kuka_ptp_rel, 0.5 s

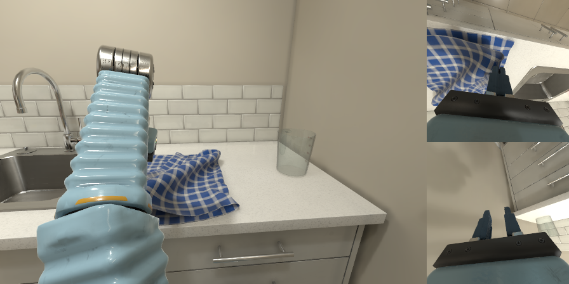R joints -37 10 35 83 -23 69 16, 306 139 990, 37 53 -76, -82 58 0, 30. L joints 52 -39 -28 66 -37 107 -11, -169 467 1013, -20 29 -93, -98 -7 19, 3. Torso joints 254. Camera -21 94 1204, 9 95 -29, 100 -9 0

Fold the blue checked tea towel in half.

L: PTP_REL {A1 -4.69, A2 -7.67, A3 -4.76, A4 6.11, A5 4.73, A6 -3.68, A7 0.83}
L: GRIP(0.0)
